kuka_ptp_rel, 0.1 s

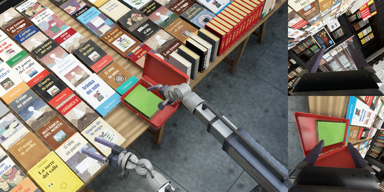R joints 10 75 68 8 -51 77, 737 -266 135, 64 0 -77, 77 0 64, 80. L joints -9 11 23 -79 -24 53, 709 157 299, 97 24 -8, -18 87 45, 79. Torso joints 549. Camera 69 518 1679, 38 -40 -83, -75 -66 -3

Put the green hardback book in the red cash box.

R: PTP_REL {A1 -0.01, A2 -0.4, A3 -0.3, A4 0.04, A5 0.23, A6 -0.02}
SET_torso({t1 10.6})
